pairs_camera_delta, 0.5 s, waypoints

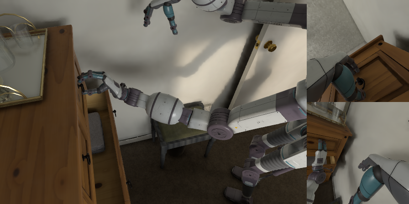R 31 -335 967, 0 65 76, -87 -38 32, 119, tips 21 -14 152, 30 130 154, 6 130 155. L -314 -77 985, -96 18 -20, -4 66 75, 63, tips 22 -14 153, 30 -97 154, 6 -97 154. Camera 1063, 0 -65 -76

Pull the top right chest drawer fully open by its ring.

R: position x=+2 y=-1 z=+0 rotation rx=+0.0 ry=+0.0 rz=+0.1 thumb thumb_x=+0 thumb_y=+0 thumb_z=+0 index index_x=+0 index_y=+0 index_z=+0 middle middle_x=+0 middle_y=+0 middle_z=+0 | L: position x=+14 y=-3 z=+1 rotation rx=-0.1 ry=-0.6 rz=+0.4 grip=-14 thumb thumb_x=+0 thumb_y=-12 thumb_z=+0 index index_x=+0 index_y=+0 index_z=+0 middle middle_x=+0 middle_y=+0 middle_z=+0
